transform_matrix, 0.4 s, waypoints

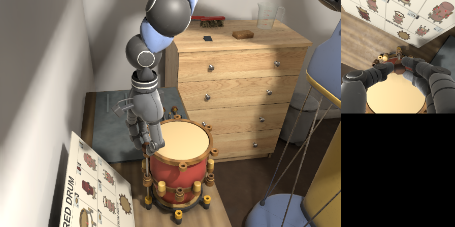R 820 112 275, 0 0 -100, 37 -93 0, 16, tips 0 -20 176, 15 16 177, -15 21 178. Base. Camera 889 672 782, -19 -79 -58, -98 21 3
matrix: 0.929 0.371 0.002 0.820 0.371 -0.929 0.001 0.112 0.002 0.000 -1.000 0.275; gripper: 0.016; thumb: 0.000 -0.020 0.176; index: 0.015 0.016 0.177; middle: -0.015 0.021 0.178
base: 0.000 0.000 0.000

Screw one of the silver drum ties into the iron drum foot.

matrix: 0.877 -0.480 -0.008 0.824 -0.480 -0.877 0.000 0.111 -0.007 0.004 -1.000 0.275; gripper: 0.001; thumb: 0.000 -0.010 0.172; index: 0.015 0.012 0.175; middle: -0.015 0.010 0.175
